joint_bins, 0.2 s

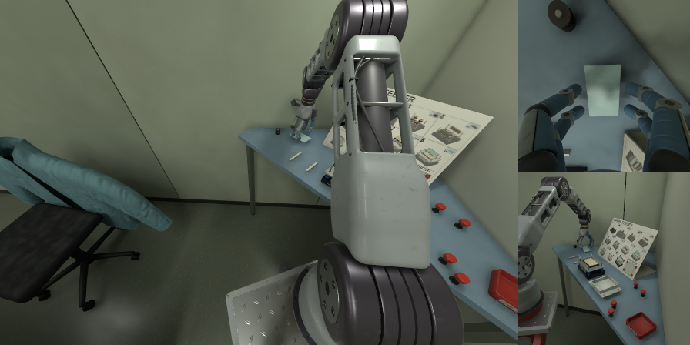R joints 22 52 71 0 56 44, 944 -262 41, 0 0 -100, 41 -91 0, 63, tips 19 -39 147, 18 39 147, -18 39 147, -18 -39 147. Torso joints 355. Base. Camera 307 166 527, 66 -21 -73, -30 -95 0

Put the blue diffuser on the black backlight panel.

128 130 130 128 124 128 133 128 126 128 128 129 128 128 129 128 128 126 128 128 128 128 128
